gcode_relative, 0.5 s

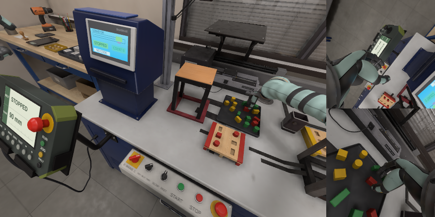R 603 -603 47, 0 0 -100, 78 -62 0, 30, tips 12 18 105, 20 61 105, 6 61 105. L 486 201 420, 52 -59 -62, 41 -46 79, 30, tips 13 -18 104, 20 -61 105, 6 -61 105. Base. Head -12 32. Camera 194 -19 495, 70 -17 -69, -20 -98 4

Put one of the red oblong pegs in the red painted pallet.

T1 G91 G1 X1.2 Y0.7 Z-20.6 A0.1 B0.1 C1.1 S7.4
T1 M100 (thumb) 0.6 13.6 -1.0
T1 M100 (index) -0.5 -10.9 -0.4
T1 M100 (middle) 0.1 -10.6 -0.8
T2 G91 G1 X0.0 Y0.0 Z0.0 A0.0 B0.0 C0.0 S30.4
